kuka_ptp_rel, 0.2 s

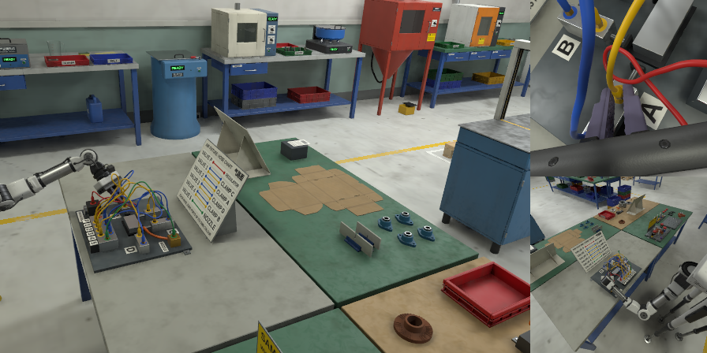R joints -80 47 64 93 -75 -82 46, 765 229 70, 49 -44 -75, -68 -73 -1, 12. Torso joints 686. Base. Camera 649 -1529 1003, 36 83 -43, 93 -37 5

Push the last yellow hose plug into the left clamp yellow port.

PTP_REL {A1 0.19, A2 0.31, A3 -0.28, A4 0.32, A5 -0.15, A6 -0.27, A7 -0.51}
GRIP(0.4)
